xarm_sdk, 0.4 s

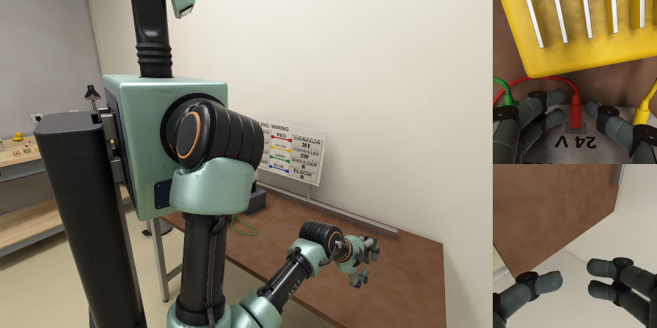R 472 -308 237, 78 -14 -61, 62 26 74, 22, tips 0 -20 130, 12 19 131, -12 20 131. L 359 671 59, 5 1 -100, -11 99 0, 20, tips 0 19 146, 12 -18 147, -12 -18 146. Base. Camera -76 -526 717, 51 77 -38, 84 -55 2
right.set_servo_cartesian([471.9, -307.5, 237.2, 129.5, 17.0, 93.3])
right.set_gripper_position(149)
right.move_thumb(0.0, -20.0, 129.8)
right.move_index(11.5, 18.9, 130.8)
right.move_middle(-11.5, 19.5, 130.9)
left.set_servo_cartesian([359.0, 670.7, 58.5, 179.9, 3.1, -173.4])
left.set_gripper_position(135)
left.move_thumb(0.0, 19.3, 145.6)
left.move_index(11.5, -17.7, 147.1)
left.move_middle(-11.5, -18.0, 146.2)
base.move(0.0, 0.0, 0.0)

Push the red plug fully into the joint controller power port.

right.set_servo_cartesian([472.0, -307.6, 237.1, 129.4, 17.0, 93.3])
right.move_thumb(0.0, -20.3, 129.0)
right.move_index(11.5, 19.0, 130.1)
right.move_middle(-11.5, 19.2, 130.7)
left.set_servo_cartesian([358.6, 671.6, 56.6, 179.9, 3.0, -173.4])
left.set_gripper_position(74)
left.move_thumb(0.0, 14.3, 145.6)
left.move_index(11.5, -11.7, 147.1)
left.move_middle(-11.5, -14.0, 147.1)
